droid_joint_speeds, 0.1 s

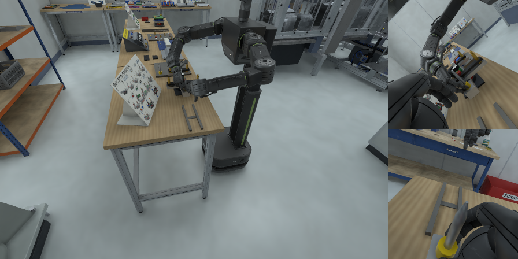R joints 81 14 -101 80 118 -44 -18, 448 112 977, -39 10 -91, 25 97 0, 26, tips 13 20 105, 20 59 106, 5 59 106, -9 36 47, -18 35 42. L joints 84 77 -93 83 147 -80 -95, 445 355 1070, -1 -34 -94, -1 94 -34, 52, tips 13 -7 105, 20 -71 106, 6 -72 105, -9 -34 55, -18 -33 50. Torso joints 804. Base. Camera 655 1177 1595, -19 -71 -67, -97 23 2

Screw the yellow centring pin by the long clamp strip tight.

[0.00, 0.00, 0.00, 0.00, 0.00, 0.00, 0.00, 0.49, -0.005, 0.014, 0.000, 0.000, -0.011, 0.000, 0.000, -0.010, 0.000, 0.003, -0.014, 0.045, 0.010, -0.020, 0.010, 0.00, 0.00, 0.00, 0.00, 0.00, 0.00, 0.00, 0.35, 0.000, 0.000, 0.000, 0.000, 0.000, 0.000, 0.000, 0.000, 0.000, 0.000, 0.000, 0.000, 0.000, 0.000, 0.000, 0.000, 0.000, 0.000, 0.00]
